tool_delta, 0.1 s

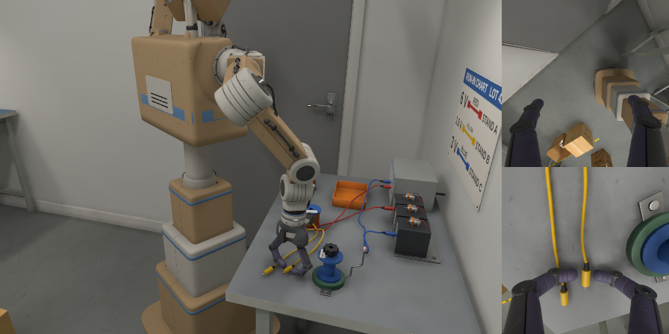R 91 606 744, -5 100 -5, 69 0 -72, 20, tips 0 -19 129, 0 18 130. L -156 280 1722, 0 100 0, 61 0 -80, 126, tips 0 75 146, 0 -74 147. Base. Camera 604, 0 39 92, 100 1 0

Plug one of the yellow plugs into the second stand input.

R500500500500500500501t500500500i500500500 L500500500 B500500500
